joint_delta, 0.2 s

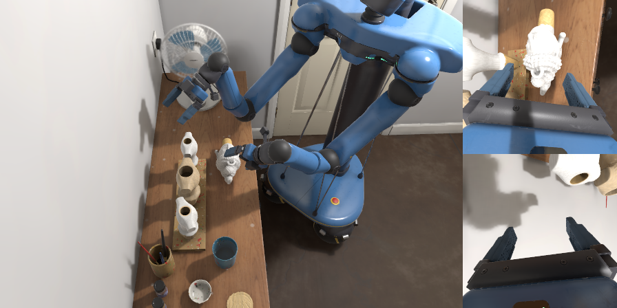R joints 10 52 112 -2 -107 0, 690 -328 271, 82 -18 -54, 21 98 0, 94. L joints -19 46 91 42 -109 72, 601 -107 109, 8 -69 -72, -46 61 -64, 94. Torso joints 428. Camera 1206 416 1141, -46 -42 -78, -68 73 0

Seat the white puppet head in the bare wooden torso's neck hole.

L483515479524465577500
